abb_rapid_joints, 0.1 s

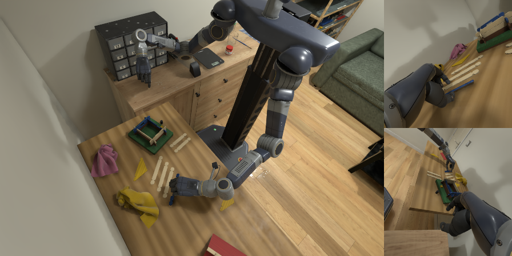R joints 62 46 -46 82 80 -100 -67, 465 -300 133, 5 15 -99, 34 93 16, 21, tips 15 22 124, 15 72 126, 6 43 74, -10 40 66, -21 39 60. L joints 50 38 -50 56 94 -53 -78, 618 249 23, 35 -35 -87, -66 56 -50, 12, tips 15 -28 123, 15 -67 125, 6 -43 74, -10 -40 66, -21 -39 59. Torso joints 614. Base. Camera 777 496 904, -37 -44 -82, -83 55 8
T_ROB_R: MoveAbsJ [62.4,45.6,-45.7,82.4,80.5,-100.4,-66.9], vmax, fine, tool0;
T_ROB_R: g_MoveTo 21.0;
T_ROB_R: Set_thumb [15.3,21.7,124.4];
T_ROB_R: Set_index [15.2,72.0,125.9];
T_ROB_R: Set_middle [6.4,43.5,74.1];
T_ROB_R: Set_ring [-10.1,40.2,66.2];
T_ROB_R: Set_little [-21.2,38.7,59.6];
T_ROB_L: MoveAbsJ [50.1,38.1,-50.3,56.4,94.4,-52.9,-77.9], vmax, fine, tool0;
T_ROB_L: g_MoveTo 12.4;
T_ROB_L: Set_thumb [15.1,-27.8,123.1];
T_ROB_L: Set_index [15.4,-67.2,125.5];
T_ROB_L: Set_middle [6.2,-43.3,73.9];
T_ROB_L: Set_ring [-9.8,-40.2,65.9];
T_ROB_L: Set_little [-21.3,-39.3,59.2];
Set_torso [613.6];
Set_base [0.0,0.0,0.0];

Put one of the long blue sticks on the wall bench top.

T_ROB_R: MoveAbsJ [62.3,45.6,-45.7,82.5,80.5,-100.4,-66.9], vmax, fine, tool0;
T_ROB_R: g_MoveTo 20.8;
T_ROB_R: Set_thumb [15.4,21.8,124.4];
T_ROB_R: Set_index [15.1,72.1,125.9];
T_ROB_R: Set_middle [6.3,43.4,74.1];
T_ROB_R: Set_ring [-10.2,39.7,66.2];
T_ROB_R: Set_little [-20.9,38.7,59.7];
T_ROB_L: MoveAbsJ [50.7,37.8,-50.3,56.6,94.2,-53.3,-78.1], vmax, fine, tool0;
T_ROB_L: g_MoveTo 19.8;
T_ROB_L: Set_thumb [15.1,-20.1,124.9];
T_ROB_L: Set_index [15.3,-67.3,125.5];
T_ROB_L: Set_middle [6.1,-43.1,73.8];
T_ROB_L: Set_ring [-9.8,-39.9,65.8];
T_ROB_L: Set_little [-20.9,-39.0,59.4];
